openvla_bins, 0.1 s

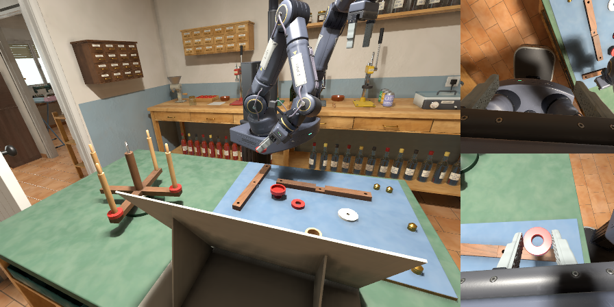R 122 -26 813, -60 58 55, 36 -41 84, 41. L 454 -388 746, 7 91 42, -79 31 -53, 110. Base. Camera 459, -7 -91 -42

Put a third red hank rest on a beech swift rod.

111 122 125 128 127 128 72 128 128 128 128 128 128 255 128 128 128
